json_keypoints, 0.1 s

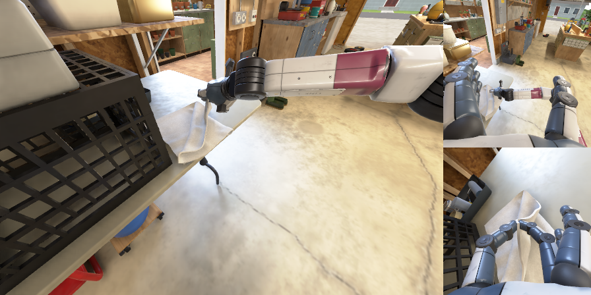R 838 -19 872, 74 41 -54, 17 -88 -44, 0, tips 0 -6 145, 23 78 145, 0 7 147, -23 78 145. L 477 -59 1360, 89 -41 -21, -42 -91 0, 126, tips 0 76 145, 23 -74 147, 0 -74 147, -23 -74 147. Head -7 46. Camera 346 -10 1127, 69 -9 -72, -12 -99 0
{"right": {"points": [750.0, -68.0, 936.1, 836.8, -10.2, 875.9, 840.1, -27.8, 867.1], "thumb": [0.0, -6.2, 144.6], "index": [23.0, 78.5, 144.9], "middle": [0.0, 6.8, 146.8], "ring": [-23.0, 77.8, 145.4]}, "left": {"points": [370.8, -9.5, 1384.6, 446.3, -125.3, 1359.7, 508.1, 7.1, 1359.8], "thumb": [0.0, 75.7, 144.9], "index": [23.0, -74.0, 146.6], "middle": [0.0, -74.0, 146.6], "ring": [-23.0, -74.0, 146.6]}, "head": [-0.122, 0.798]}

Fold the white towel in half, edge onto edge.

{"right": {"points": [760.2, -35.6, 950.8, 841.6, 25.7, 886.6, 847.4, 7.8, 879.9], "thumb": [0.0, 20.4, 127.3], "index": [23.0, 77.5, 145.5], "middle": [0.0, -32.3, 118.8], "ring": [-23.0, 77.7, 145.4]}, "left": {"points": [371.1, -9.1, 1384.6, 446.3, -125.1, 1359.7, 508.4, 7.2, 1359.6], "index": [23.0, -74.1, 146.5], "middle": [0.0, -74.1, 146.5], "ring": [-23.0, -74.1, 146.5]}, "head": [-0.121, 0.798]}
